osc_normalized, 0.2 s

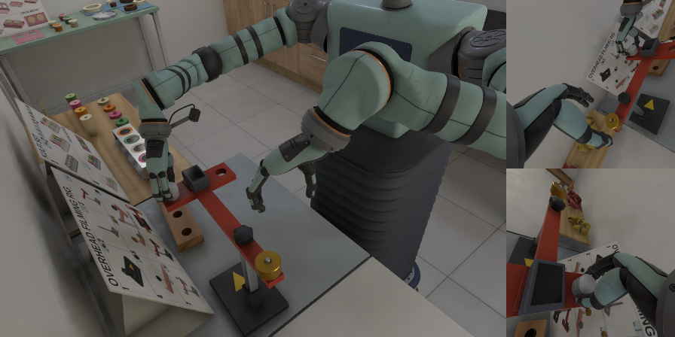R 609 -114 255, 0 2 -100, 71 71 1, 30, tips 12 16 104, 20 58 105, 5 58 106. L 539 171 382, 0 0 -100, -87 48 0, 64, tips 13 -1 104, 20 -78 106, 5 -78 105. Base. Camera 796 450 761, -45 -62 -64, -76 65 -9

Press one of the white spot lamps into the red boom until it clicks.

[0.002, 0.001, 0.002, 0.000, 0.000, 0.000, 0.65, -0.002, -0.030, 0.004, 0.005, 0.008, -0.002, 0.002, 0.014, 0.005, 0.000, 0.000, 0.000, 0.000, 0.000, 0.000, -0.60, 0.000, 0.000, 0.000, 0.000, 0.000, 0.000, 0.000, 0.000, 0.000, 0.000, 0.000, 0.000]
